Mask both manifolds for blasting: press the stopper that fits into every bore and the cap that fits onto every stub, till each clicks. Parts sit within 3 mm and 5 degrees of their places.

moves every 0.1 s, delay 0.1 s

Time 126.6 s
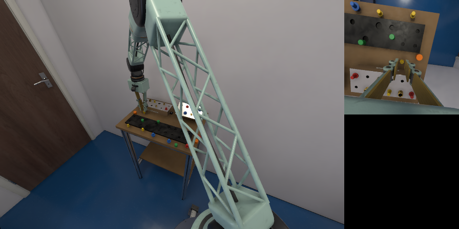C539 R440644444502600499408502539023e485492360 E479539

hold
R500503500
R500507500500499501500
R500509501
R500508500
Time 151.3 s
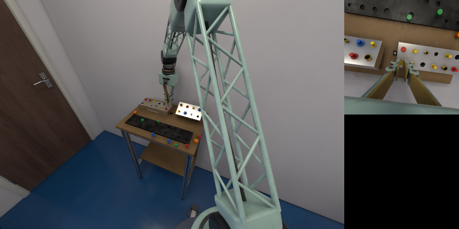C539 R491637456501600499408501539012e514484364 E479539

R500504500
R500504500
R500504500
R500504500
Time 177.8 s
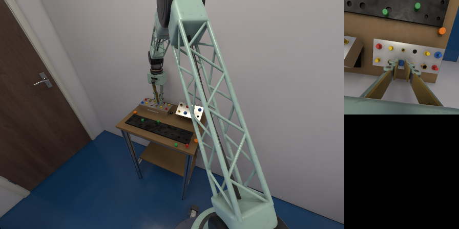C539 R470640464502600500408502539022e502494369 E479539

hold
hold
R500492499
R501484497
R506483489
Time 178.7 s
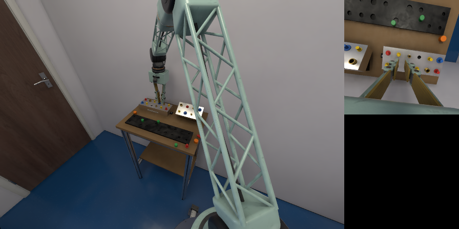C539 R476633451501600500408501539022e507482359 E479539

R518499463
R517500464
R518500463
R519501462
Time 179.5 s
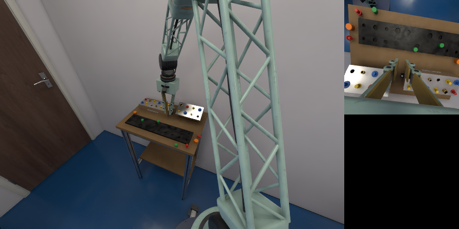C539 R493634418501600501408500539022e517465339 E479539

R518500462498501499505
R519500462
R518501462
R518503463
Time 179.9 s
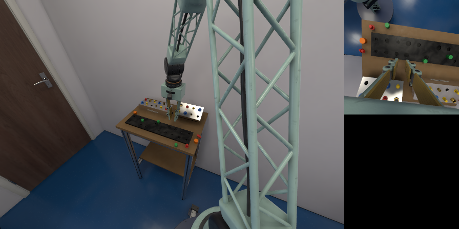C539 R501634401501600501408500540027e522459328 E479539

R518504463498500499497
R518505463
R517505463
R517505463
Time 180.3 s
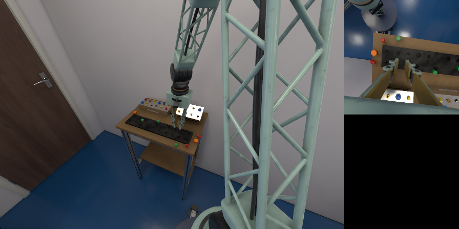C539 R509636385501600501408501540024e526454320 E479539

R517506462
R518506462
R518506464
R514506470
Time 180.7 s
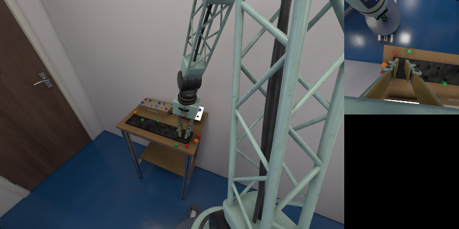C539 R517639368501600501408501540024e529451313 E479539

R510508478
R506510488
R503510495
R501506499
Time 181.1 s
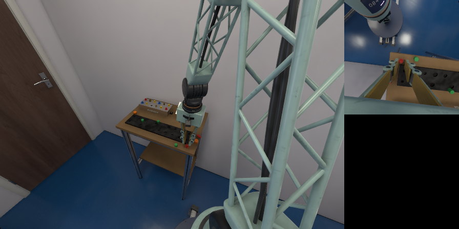C539 R520643362501600500408501539024e530451314 E479539

R501502500499500500500
hold
hold
R499504501
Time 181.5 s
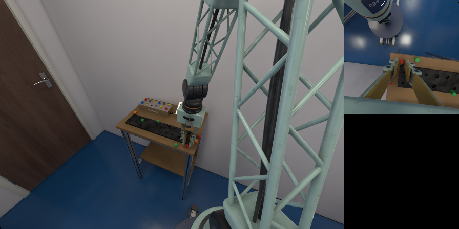C539 R521643362501600499408502540024e530452315 E479539

R499508501
R500511501
R501510500
R500508501
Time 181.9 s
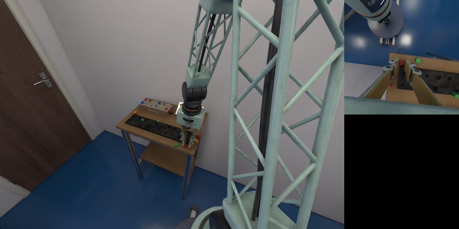C539 R521648362501600499408502539024e529454320 E479539

R500505500
R500503500
R500502500
hold
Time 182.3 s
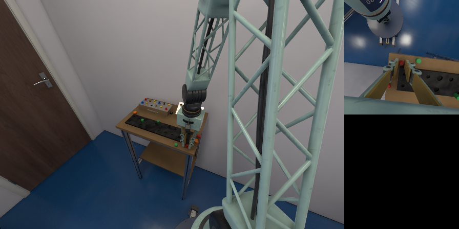C539 R520649362501600499408502539024e529455322 E479539

hold
R500500500500499499487
hold
R500500500500500500500
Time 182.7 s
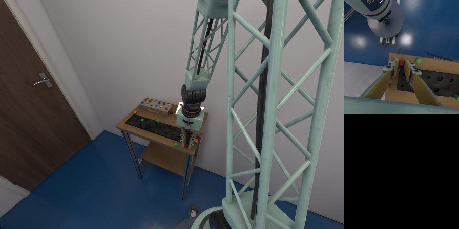C539 R521649362502600499408502539012e528455322 E479539

hold
R500500500500500500497
hold
R500500500500500500496
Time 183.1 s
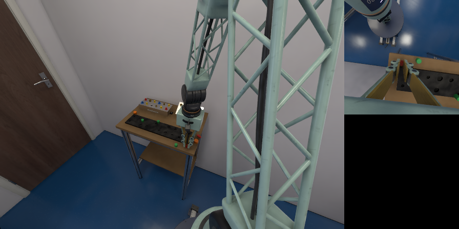C539 R521649362502600499408502539012e528455322 E479539

R500500500500500500508
hold
hold
hold
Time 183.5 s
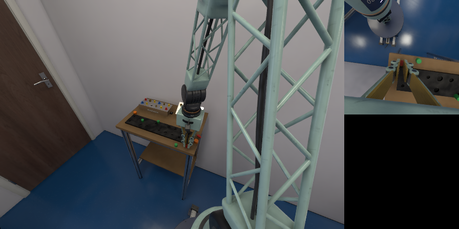C539 R521649362502600499408502539012e528455322 E479539

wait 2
R499493500
R498486502
R494484509
R488487519
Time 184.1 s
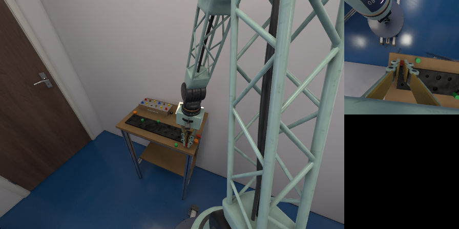C539 R520645363502600499408502539012e529453317 E479539

R482491526
R479495531
R478497533
R479496532
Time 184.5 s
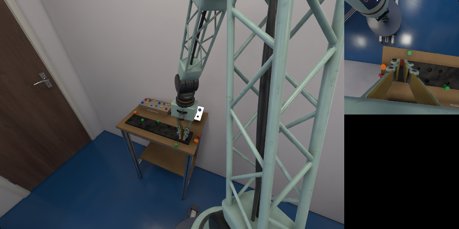C539 R512642375503600498408504539012e524455321 E479539

R479496532
R478497533
R477497533
R477497533
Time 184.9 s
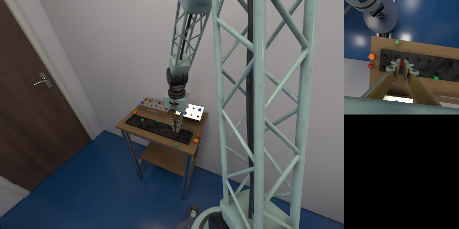C539 R502640389503600498408504539012e519459328 E479539

R477496533
R477497533
R478496533
R478496533
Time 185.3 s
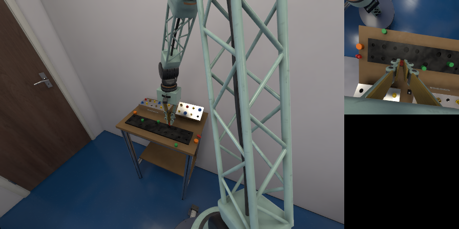C539 R492638404503600498408504539012e514464335 E479539

R477496533
R477497533
R478497532
R479497532
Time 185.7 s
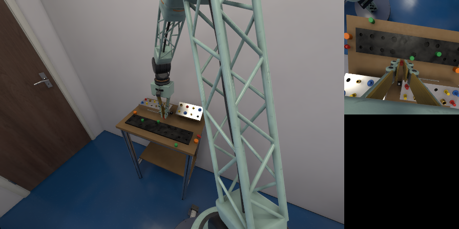C539 R481636418503600497408504539012e509470343 E479539

R479497532
R479497533
R478496533
R477496533
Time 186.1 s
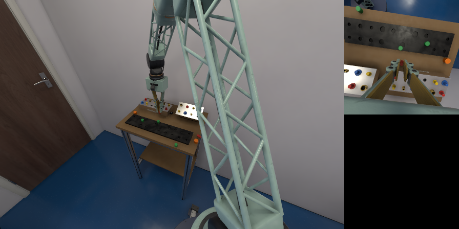C539 R472634433503600497408503539012e504477351 E479539

R477497532
R477497533
R477497533
R478497531502501502500
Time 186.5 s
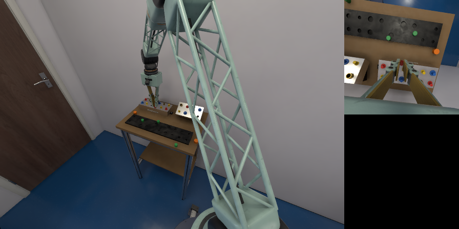C539 R461633447503600497408504539012e498486359 E479539

R483501525
R489505518
R494509509
R498511503
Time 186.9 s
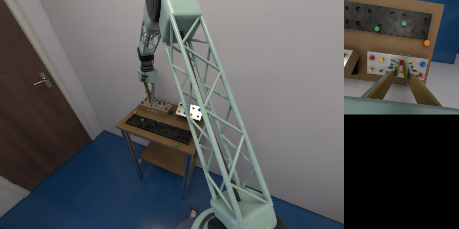C539 R455634457502600498408502540012e495492364 E479539

R499507500
hold
hold
hold
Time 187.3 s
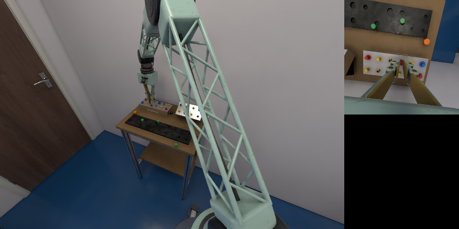C539 R454636457501600499408501540012e495492365 E479539

R501500500
R501501500
R502502499499500499500
R502503499
R501504500
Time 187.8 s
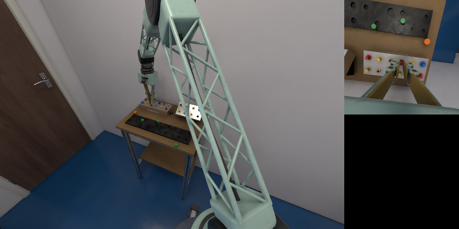C539 R455637457502600499408502540012e495493365 E479539

R500505500
R500505500
R500506500
R501506500
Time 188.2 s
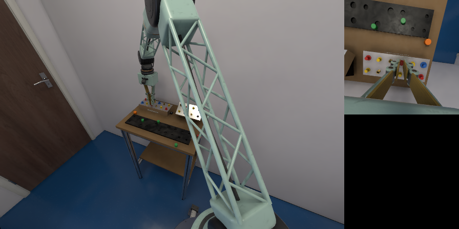C539 R455638457502600498408502540012e494493366 E479539

R501505500
hold
R501502500
R501502500
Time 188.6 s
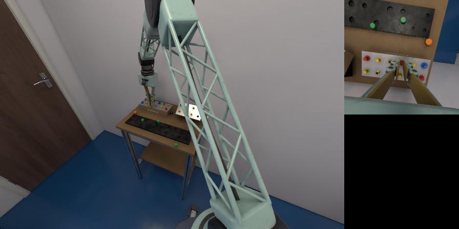C539 R455640457502600498408502540012e494494366 E479539

R501503500
hold
R501504500
hold
R500500500
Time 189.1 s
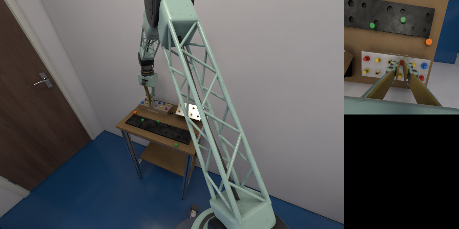C539 R455640457502600499408502540012e494494366 E479539

R501500500
hold
hold
hold
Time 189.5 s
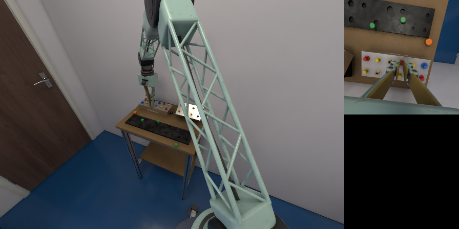C539 R455640457502600498408502540012e494494366 E479539

hold
R502500501
R502499501
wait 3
R500500500500500500500
hold
hold
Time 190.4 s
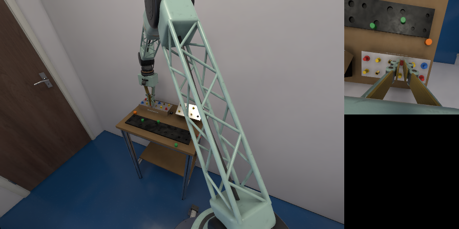C539 R454640457501600498408502539012e494494366 E479539

hold
R500500500
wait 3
R500500500500500500515
R500500500500500500510
hold
hold
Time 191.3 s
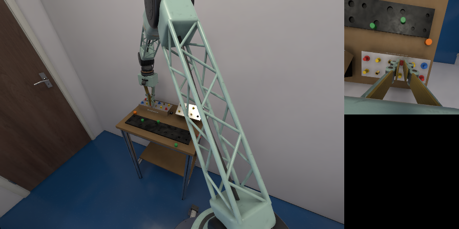C539 R454640457502600498408502540022e494494366 E479539

hold
hold
R501493500
R502486501
R501480500
